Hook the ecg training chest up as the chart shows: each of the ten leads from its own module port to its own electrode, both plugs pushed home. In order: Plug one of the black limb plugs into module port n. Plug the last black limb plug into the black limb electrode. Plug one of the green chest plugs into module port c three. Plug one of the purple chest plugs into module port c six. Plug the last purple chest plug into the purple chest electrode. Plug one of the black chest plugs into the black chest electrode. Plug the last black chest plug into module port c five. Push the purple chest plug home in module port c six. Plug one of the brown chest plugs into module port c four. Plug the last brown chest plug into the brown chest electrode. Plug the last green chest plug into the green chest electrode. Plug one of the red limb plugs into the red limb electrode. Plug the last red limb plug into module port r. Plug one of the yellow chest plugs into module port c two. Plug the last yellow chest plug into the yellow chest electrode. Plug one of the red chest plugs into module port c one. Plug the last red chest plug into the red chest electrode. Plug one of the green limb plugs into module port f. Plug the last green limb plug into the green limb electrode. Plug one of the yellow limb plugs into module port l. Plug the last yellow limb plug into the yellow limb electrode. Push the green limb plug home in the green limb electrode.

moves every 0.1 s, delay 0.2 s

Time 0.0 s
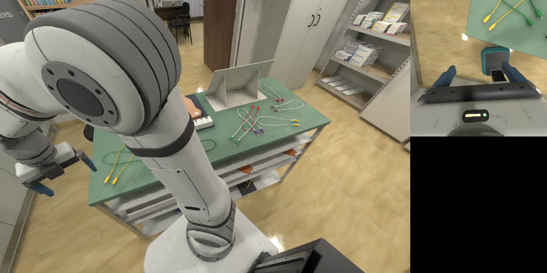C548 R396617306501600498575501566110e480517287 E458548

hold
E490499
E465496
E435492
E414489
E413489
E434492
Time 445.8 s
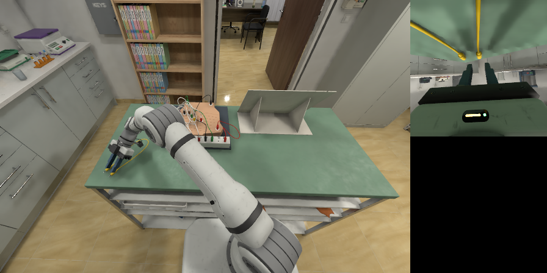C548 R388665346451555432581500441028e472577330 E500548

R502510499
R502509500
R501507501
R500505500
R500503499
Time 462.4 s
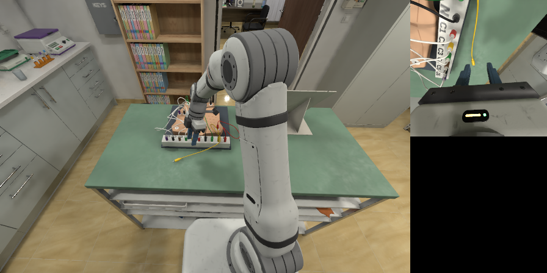C548 R482643372475594476543489410038e520528313 E500548

R486502494496510514500
R485501495497511515500
R485501495498511515500
R486500496499511514500
R486500496500511514500
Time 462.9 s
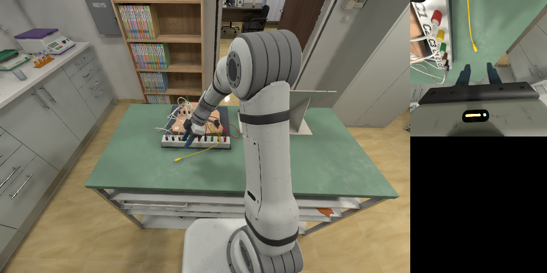C548 R475644369447581477528491404038e523529315 E500548

R485501496500511514500
R485502496501511514500
R485504496502512513500
R488514497502511511500
R491527497502509510500
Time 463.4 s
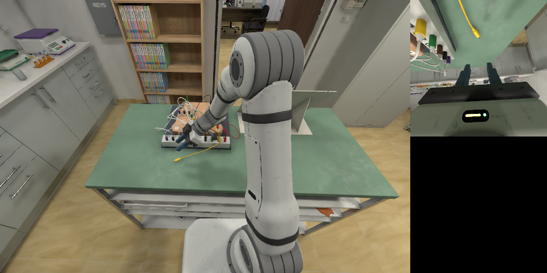C548 R467645367424565491509497400038e525530316 E500548

R495537498501506506500
R498538499
R499530499501501501500
R499520500
R500511500500500500500
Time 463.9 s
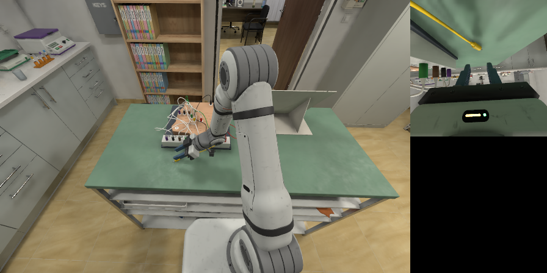C548 R464660366417556501498499400038e521538327 E500548

R500504500
hold
hold
R501502500
R502504500
R502506500
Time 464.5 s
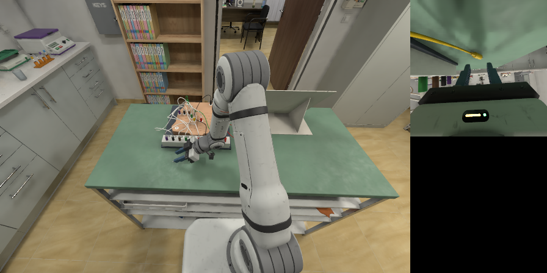C548 R463665366417555502498500400038e520543332 E500548

R502507500
R502508500
R502508500499501500500
R501507500
R501506500500500500500
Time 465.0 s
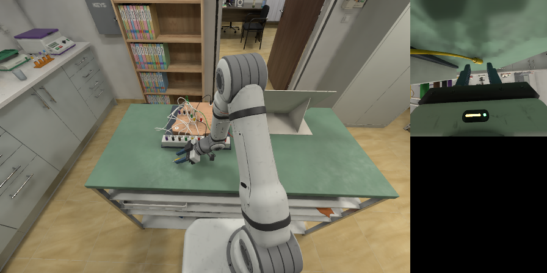C548 R465668366417555502498500400038e520545334 E500548

R501505500
R500503500
R500502500
hold
hold
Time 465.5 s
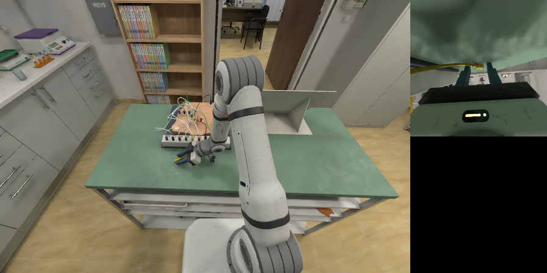C548 R465671366417555502497499400038e520547337 E500548

R500502500500500500462
hold
hold
hold
hold
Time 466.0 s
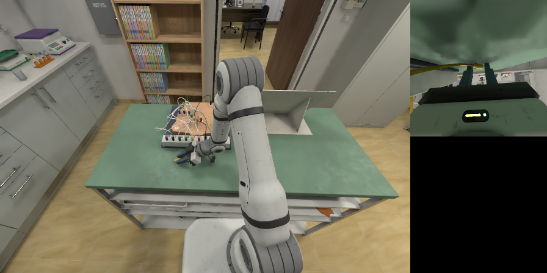C548 R465671366416554502497499400027e520548337 E500548

hold
hold
hold
R499502500500500499514
R499502500500500499504
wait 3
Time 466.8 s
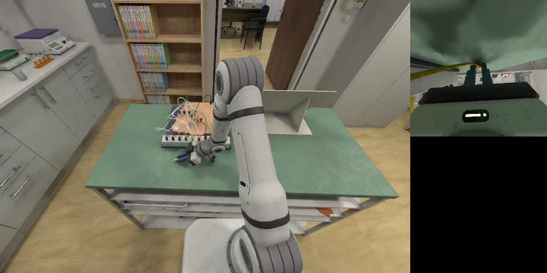C548 R465671367416555502497499400017e520547337 E500548

hold
R497502499
R495502499
R494502499
R493502500
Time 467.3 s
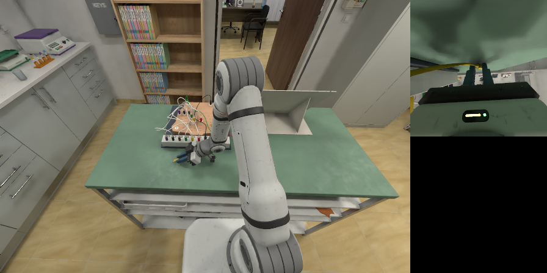C548 R465671367416555502497499400015e520547337 E500548

R494502500
hold
hold
hold
R498502500500500500484
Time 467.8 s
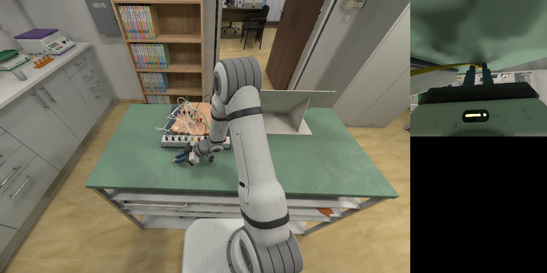C548 R463671366417555502497499400015e519547336 E500548

hold
hold
hold
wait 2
R503492499
R506481498
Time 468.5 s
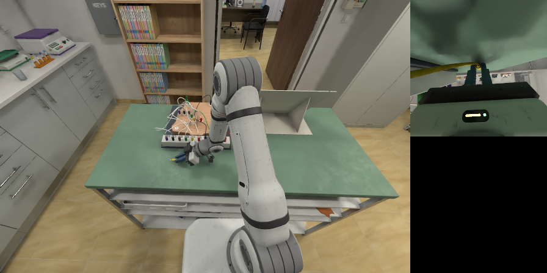C548 R463671366416555502497499400011e519548337 E500548

R512465496
R517456496500498499500
R520454498499494498500
R521457501499490496500
R521465503499487494500
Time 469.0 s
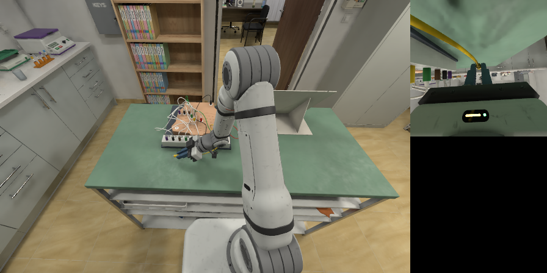C548 R468658365417556501498499400011e524537327 E500548

R520472503500485492500
R519477504500484491500
R518479505500484490500
R518479505501485489500
R518479505502487488500
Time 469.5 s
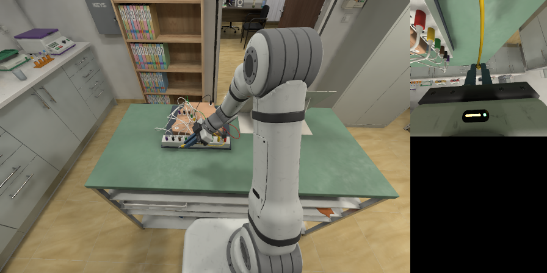C548 R478640366426565482521497402011e530528315 E500548

R518480504502488487500
R519481505503488486500
R519482506504489486500
R518483506505490486500
R518482505506491485500
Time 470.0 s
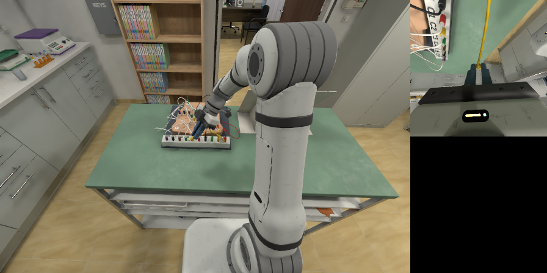C548 R488629368449580469543493410011e530525309 E500548

R518481504506492485500
R518480503507492485500
R518481504508493485500
R517481505509494485500
R516482505510495485500
